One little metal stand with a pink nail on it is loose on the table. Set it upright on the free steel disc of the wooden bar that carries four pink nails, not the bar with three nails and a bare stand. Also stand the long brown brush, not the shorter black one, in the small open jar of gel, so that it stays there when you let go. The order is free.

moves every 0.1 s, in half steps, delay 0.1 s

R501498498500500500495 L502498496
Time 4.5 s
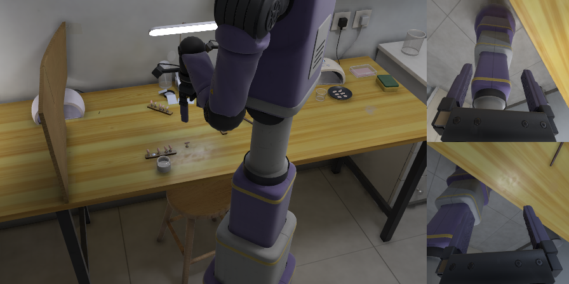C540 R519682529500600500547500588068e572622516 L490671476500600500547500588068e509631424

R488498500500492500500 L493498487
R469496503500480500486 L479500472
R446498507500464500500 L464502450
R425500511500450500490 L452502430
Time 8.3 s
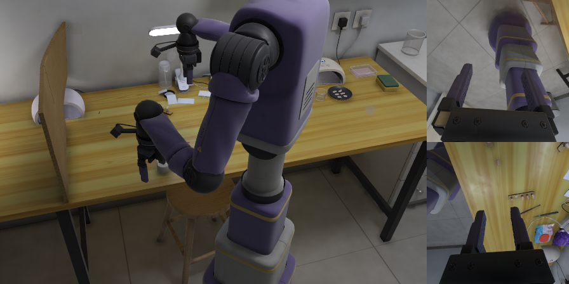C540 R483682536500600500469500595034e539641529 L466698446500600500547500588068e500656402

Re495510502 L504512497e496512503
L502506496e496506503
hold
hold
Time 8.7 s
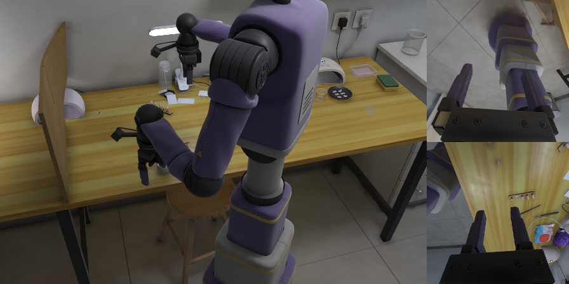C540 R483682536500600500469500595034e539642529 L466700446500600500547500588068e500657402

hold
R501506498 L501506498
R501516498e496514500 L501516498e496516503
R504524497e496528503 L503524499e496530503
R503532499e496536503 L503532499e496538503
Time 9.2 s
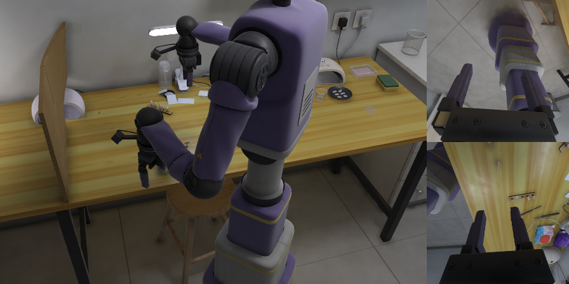C540 R483685536500600500469500595034e539646529 L466703446500600500547500588068e500661402

R501542498e496538503 L501542498e498540504
R501550498e497542501 L501550498e498542504
R503550499e498542499 L501550498e498542504
R504542497e497542501 L501544498e498540504
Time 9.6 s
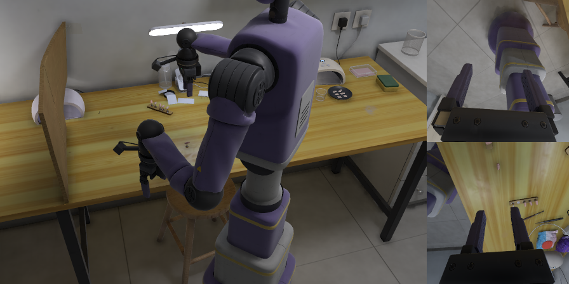C540 R483696536500600500469500595034e539655530 L466714446500600500547500588068e500670402

R502538496e497540501 L504538497e496540503
R501540498e495540502 L504538497e496540503
R503538499e496540503 L501538498e496540503
R503538499e496540503 L501540498e495540504
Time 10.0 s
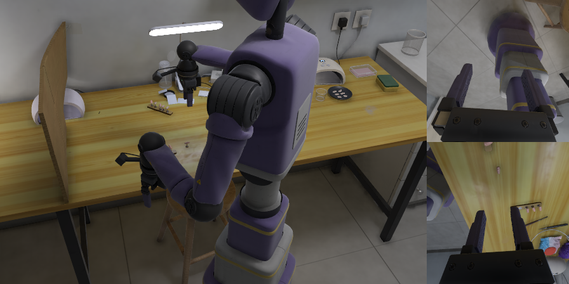C540 R483705536500600500469500595034e539664530 L466723446500600500547500588068e500679402

R502536496e495540502 L503538499e496540503
R502538496e495540502 L503538499e496540503
R501538498e496538503 L501538498e496540503
R501538498e496540503 L501538498e496540503
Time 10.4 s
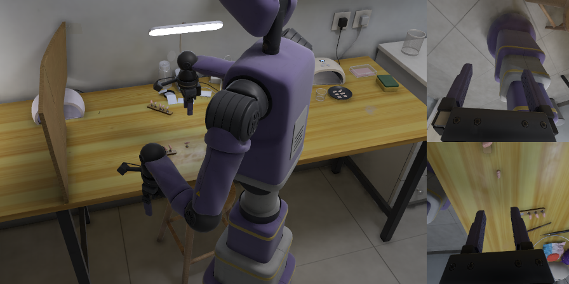C540 R483714536500600500469500595034e539673531 L466732446500600500547500588068e500688402

R501540498e495540502 L501540498e496542503
R503540499e496542503 L501540498e496542503
R503538499e496542503 L501538498e496542503
R502540496e496542503 L501540498e496542503
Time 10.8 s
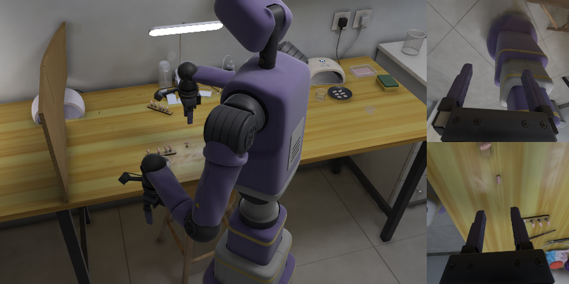C540 R483723536500600500469500595034e539682531 L466741446500600500547500588068e500697401

R501540498e496542503 L501542498e496542503
R503538499e496542503 L501540498e496542503
R503538499e496540503 L501540498e496542503
R501540498e496540503 L503540499e496542503
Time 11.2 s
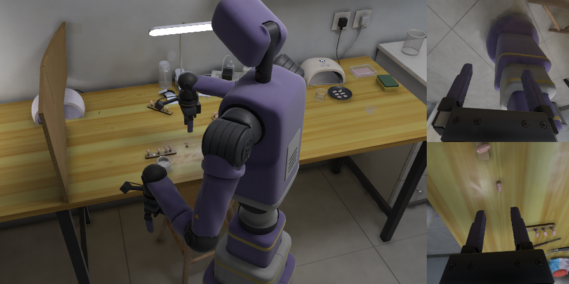C540 R483732536500600500469500595034e539692532 L466750446500600500547500588068e500706401

R501534498e495538504 L503534499e496542503
R501522498e494536506 L501524498e495538502
R501512498e495522504 L501514498e495524502
L501504498
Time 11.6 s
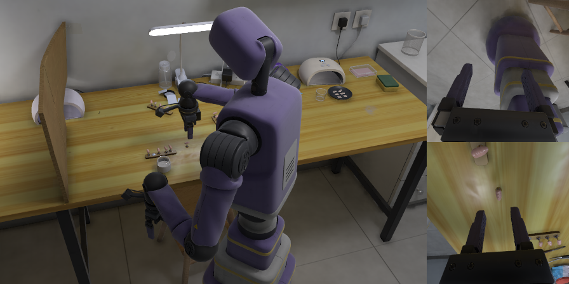C540 R483738536500600500469500595034e539699533 L466756446500600500547500588068e499714401

hold
hold
hold
R501502498500500500495
R499516497499502502500
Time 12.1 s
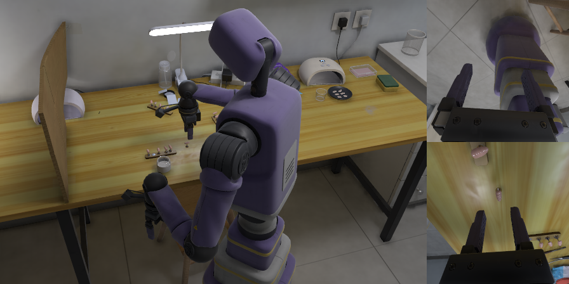C540 R483738536500600500469500595034e539699533 L466756446500600500547500588068e499714401

R496532498499504502489
R496542500500504500500
R496544500500504500500
R498536499
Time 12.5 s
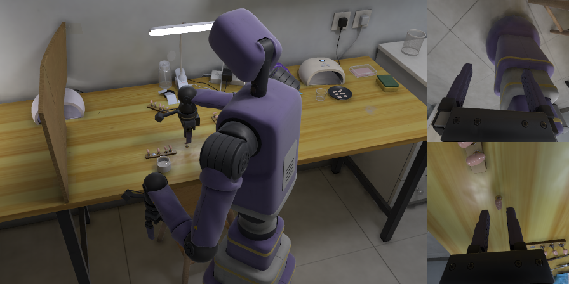C540 R482746536500600500471500596023e538701531 L466756446500600500547500588068e499714401

R501526498 L501500498
R501518498
R501512498500500500503
R503506499
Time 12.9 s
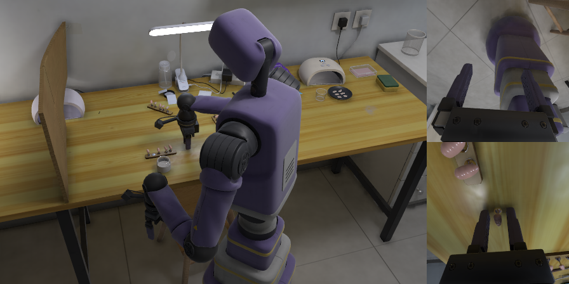C540 R482752536500600499472501596023e538702529 L466756446500600500547500588068e499714401

R503500499500500500495
hold
hold
hold
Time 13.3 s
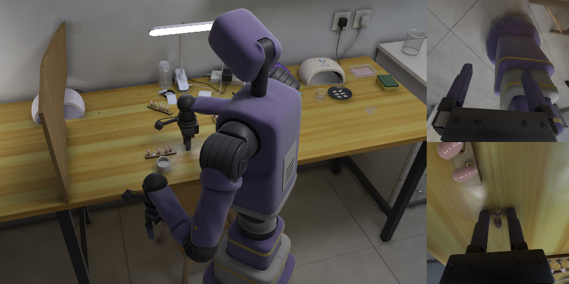C540 R482752536500600499472501596021e538702529 L466756446500600500547500588068e499714401

hold
R501502498
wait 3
R501502498500500500497
hold
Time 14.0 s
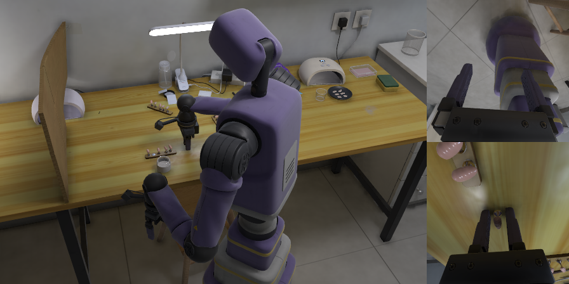C540 R482752536500600500472500596021e538702529 L466756446500600500547500588068e499714401

hold
R502502496500500500497
hold
R502502496499500502497
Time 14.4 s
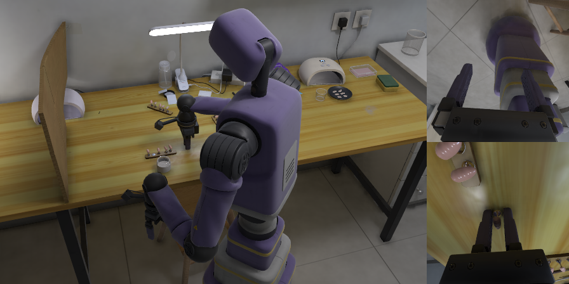C540 R482752537500600500472500596015e538702529 L466756446500600500547500588068e499714401

hold
R502502496500500500497
hold
hold
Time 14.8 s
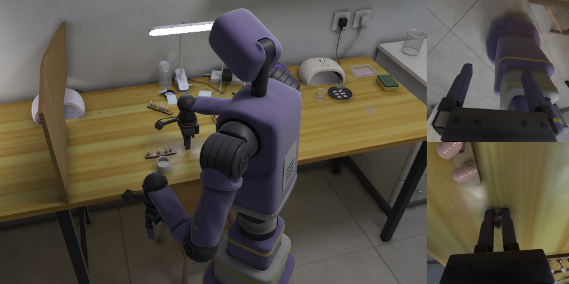C540 R482752536500600500472500596010e538702529 L466756446500600500547500588068e499714401

hold
hold
R501480498
R497454496
R479436488500498500500
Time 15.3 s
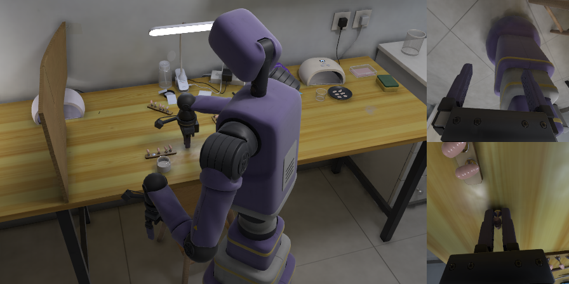C540 R481747536500600500472500596010e538701530 L466756446500600500547500588068e499714401

R455432478
R428450465500498500500
R409474459500496500500
R411486458500496500500
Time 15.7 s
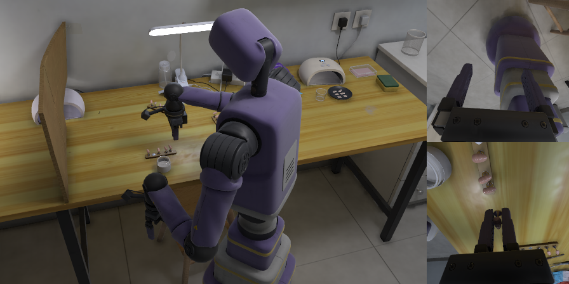C540 R467737530500600500470500595010e522697527 L466756446500600500547500588068e499714401

R424490460500496500500
R446494470
R468496480501498503500
R487498491
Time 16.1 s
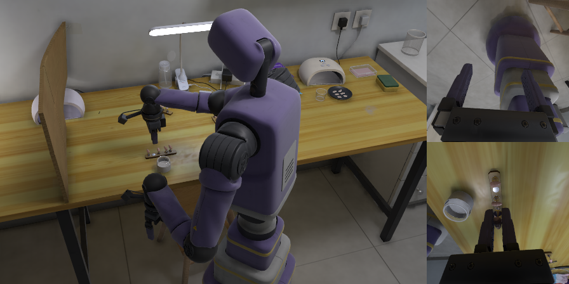C540 R453736523501600500468501595010e510692520 L466756446500600500547500588068e499714401

R499498497
R503498499
hold
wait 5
R504516500
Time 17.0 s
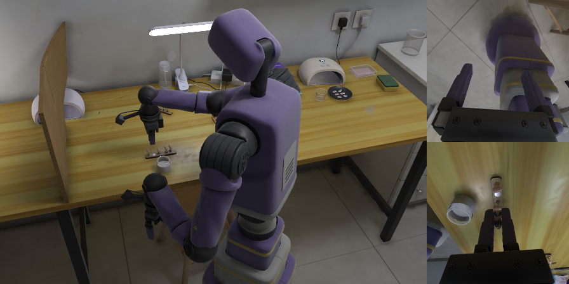C540 R453736523500600500468500595010e509692520 L466756446500600500547500588068e499714401

R507532499
R505536498
R504534497
R504532497
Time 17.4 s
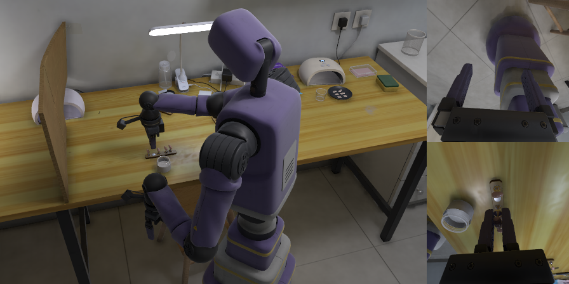C540 R453743523500600500468500595010e510694518 L466756446500600500547500588068e499714401

R504528497
R504520497
R503514499
R504510500
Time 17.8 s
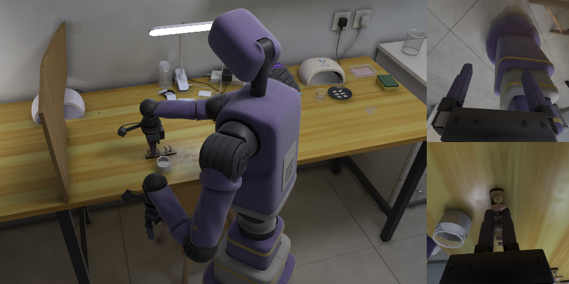C540 R453749522500600500468500595010e509694517 L466756446500600500547500588068e499714401

R504508500
hold
R504502500500500500496
R504502500500500500509
